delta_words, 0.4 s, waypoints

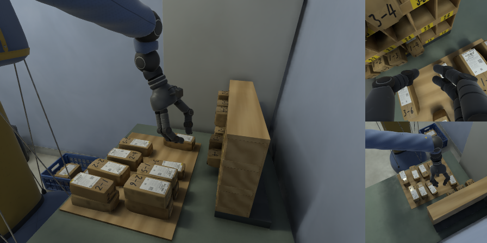R 8 350 575, 43 89 -16, -67 20 -71, 32, tips 0 -28 176, 15 26 178, -15 26 178. Base. Camera 503, 1 47 88, 100 -2 0

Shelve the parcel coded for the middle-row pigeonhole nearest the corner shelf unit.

R left 29 up 17 near 23 tipaway 9 cw 19 tipleft 6 open 5t500498500i500504500m500504500
